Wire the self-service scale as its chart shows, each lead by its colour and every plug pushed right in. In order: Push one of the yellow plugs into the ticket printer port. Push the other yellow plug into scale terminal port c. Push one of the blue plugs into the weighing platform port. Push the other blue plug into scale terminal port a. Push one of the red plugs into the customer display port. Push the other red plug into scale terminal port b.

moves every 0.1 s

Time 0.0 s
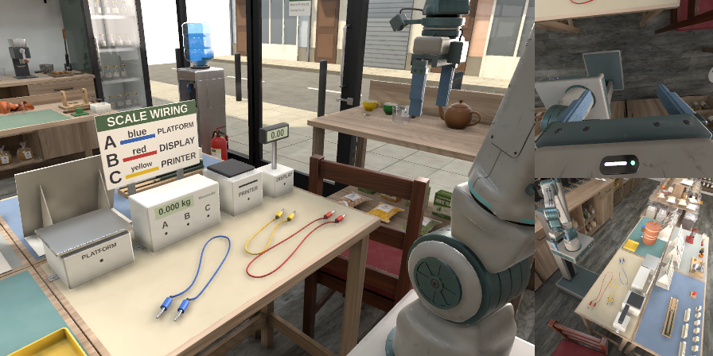C522 R574539436500600500570500572110e575480348

hold
B505500497
B518500491
B534500484
B545499478
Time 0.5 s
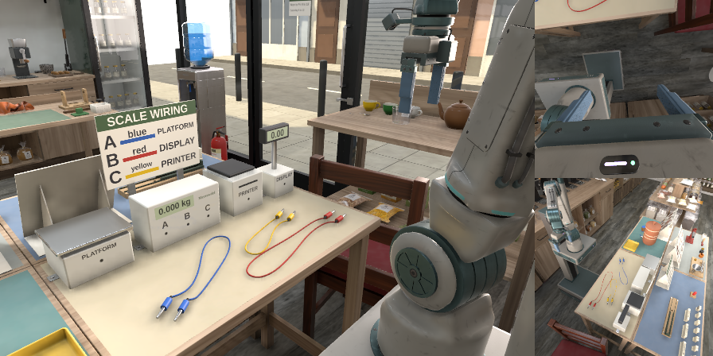C522 R570539443500600500572500569110e570480353

B546499477
B537499481
B522500490
hold
hold
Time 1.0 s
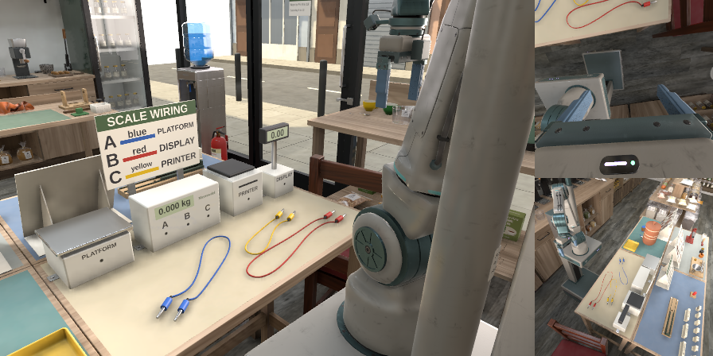C522 R565539453500600499575500566110e559480365

hold
hold
hold
hold
hold
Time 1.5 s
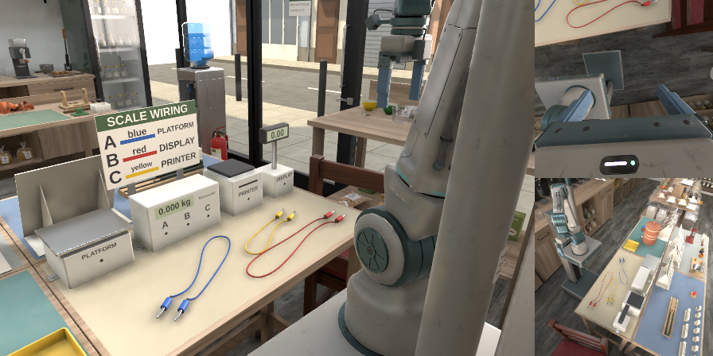C522 R565539452500600500575500566110e559480364

R500503500
R500508500e500508500
R500513500e500515500
R500517500e500520500
R500522500e500521500
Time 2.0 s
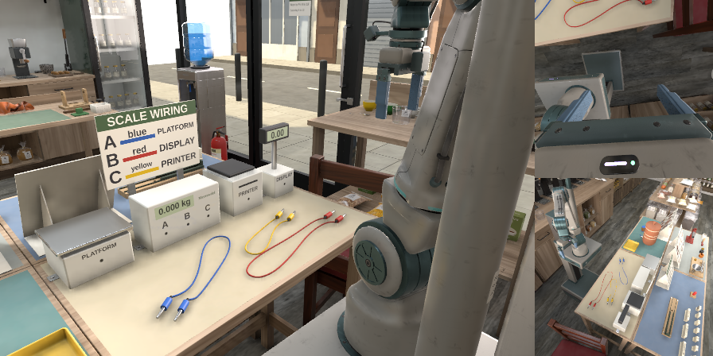C522 R565544452500600500575500566110e559485364

R500527500e500522500
R500526500e500521500
R500522500e500520500
R500519500e500520500
R500519500e500521500
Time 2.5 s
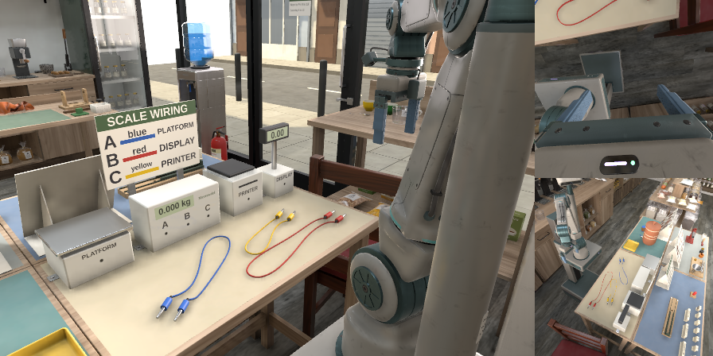C522 R565558452500600500575500566110e559497364

R500521500e500521500
R500522500e500521500
R500520500e500521500
R500520500e500521500
R500521500e500521500
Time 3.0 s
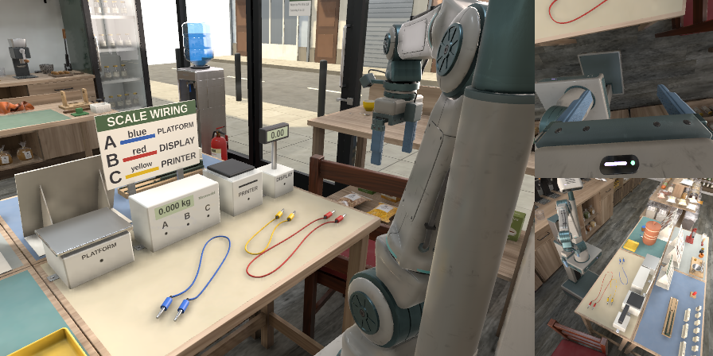C522 R565570452500600500575500566110e559508364

R500521500e500521500
R500520500e500521500
R500521500e500521500
R500521500e500521500
R500520500e500521500
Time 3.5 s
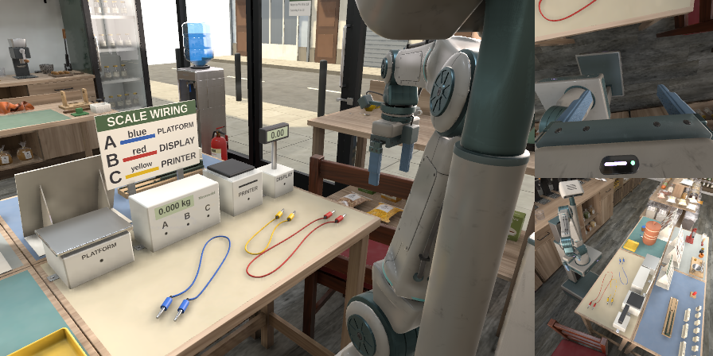C522 R565581452500600500575500566110e559520364

R500520500e500521500
R500520500e500521500
R500517500e500521500
R500512500e500518500
R500506500e500510500
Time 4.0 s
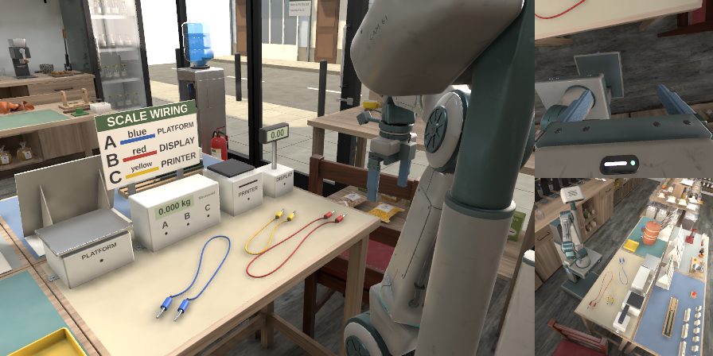C522 R565589452500600500575500566110e559531364

hold
R500501500
hold
hold
hold
R490506510501503501479
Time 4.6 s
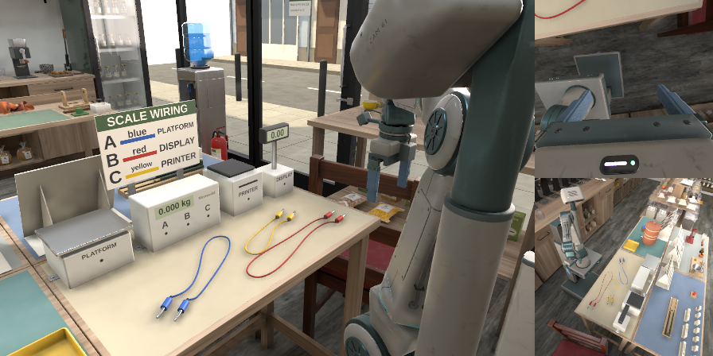C522 R565590452500600500575500566110e559531364

R478513520503507502460
R466518531505511504460
R460519537508515505465
R458522541509518505500
R459524541510519505479
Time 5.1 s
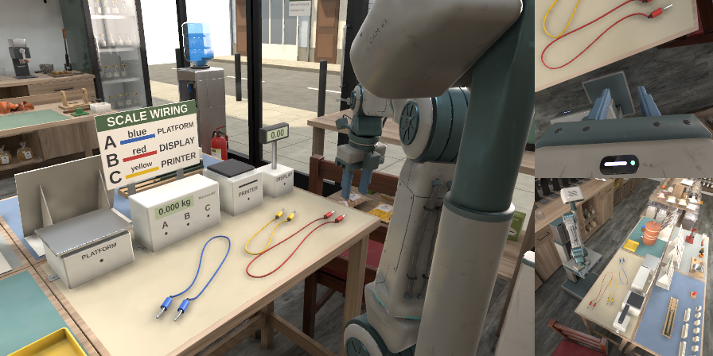C522 R547599469494599510588500547045e553530375

R460524540511519505500
R459523540511519504500
R457521540511518503500
R457521541511518502500
R457520540512518502500
